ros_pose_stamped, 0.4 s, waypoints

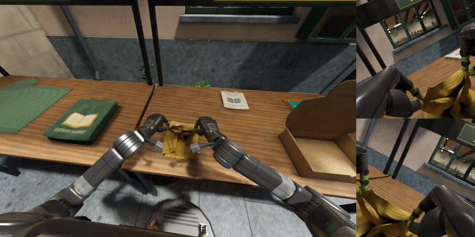R 449 -35 950, 47 33 -82, 84 12 53, 0, tips 15 33 125, 17 48 124, 6 45 63, -10 43 56, -22 41 51. L 442 108 950, 47 -32 -82, -84 12 -53, 0, tips 15 -39 125, 20 -53 126, 7 -45 62, -10 -43 56, -22 -42 51. Base. Camera 85 9 1401, 67 8 -73, 11 -99 0
right_pose: {position: {x: 0.4491, y: -0.0351, z: 0.9501}, orientation: {x: 0.598, y: 0.744, z: 0.286, w: 0.083}}
right_gripper: {position: 0.0000}
right_thumb: {thumb_x: 0.0154, thumb_y: 0.0326, thumb_z: 0.1252}
right_index: {index_x: 0.0172, index_y: 0.0479, index_z: 0.1245}
right_middle: {middle_x: 0.0065, middle_y: 0.0454, middle_z: 0.0630}
right_ring: {ring_x: -0.0099, ring_y: 0.0427, ring_z: 0.0560}
right_little: {little_x: -0.0217, little_y: 0.0414, little_z: 0.0510}
left_pose: {position: {x: 0.4417, y: 0.1078, z: 0.9504}, orientation: {x: -0.599, y: 0.743, z: -0.286, w: 0.084}}
left_gripper: {position: 0.0000}
left_thumb: {thumb_x: 0.0152, thumb_y: -0.0385, thumb_z: 0.1252}
left_index: {index_x: 0.0204, index_y: -0.0528, index_z: 0.1263}
left_middle: {middle_x: 0.0066, middle_y: -0.0451, middle_z: 0.0625}
left_ring: {ring_x: -0.0098, ring_y: -0.0432, ring_z: 0.0557}
left_little: {little_x: -0.0217, little_y: -0.0419, little_z: 0.0509}
base: {forward: 0.0000, left: 0.0000, turn_left: 0.000}

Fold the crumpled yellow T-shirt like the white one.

right_pose: {position: {x: 0.4032, y: -0.0317, z: 0.9136}, orientation: {x: 0.593, y: 0.741, z: 0.301, w: 0.097}}
right_gripper: {position: 0.0006}
right_thumb: {thumb_x: 0.0164, thumb_y: 0.0500, thumb_z: 0.1199}
right_index: {index_x: 0.0199, index_y: 0.0342, index_z: 0.1189}
right_middle: {middle_x: 0.0065, middle_y: 0.0455, middle_z: 0.0630}
right_ring: {ring_x: -0.0100, ring_y: 0.0430, ring_z: 0.0558}
right_little: {little_x: -0.0214, little_y: 0.0414, little_z: 0.0509}
left_pose: {position: {x: 0.3931, y: 0.1097, z: 0.9125}, orientation: {x: -0.594, y: 0.739, z: -0.303, w: 0.097}}
left_thumb: {thumb_x: 0.0167, thumb_y: -0.0551, thumb_z: 0.1192}
left_index: {index_x: 0.0199, index_y: -0.0350, index_z: 0.1186}
left_middle: {middle_x: 0.0066, middle_y: -0.0443, middle_z: 0.0631}
left_ring: {ring_x: -0.0099, ring_y: -0.0435, ring_z: 0.0556}
left_little: {little_x: -0.0214, little_y: -0.0419, little_z: 0.0509}
base: {forward: -0.0001, left: 0.0000, turn_left: 0.000}
